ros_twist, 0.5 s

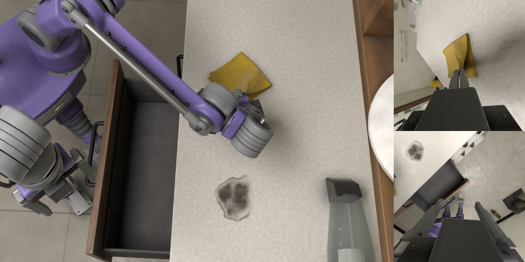R 426 -38 1196, 0 0 -100, 0 -100 0, 80. L 410 421 931, -56 48 -67, 69 -17 -70, 3. Camera 698 6 1899, -27 26 -93, 67 74 1

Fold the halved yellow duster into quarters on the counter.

right_twist: {linear: {x: 0.000, y: 0.000, z: 0.000}, angular: {x: 0.00, y: 0.00, z: 0.00}}
right_gripper: {position: 0.080}
left_twist: {linear: {x: 0.009, y: -0.023, z: -0.044}, angular: {x: 0.11, y: 0.09, z: -0.01}}
left_gripper: {position: 0.003}
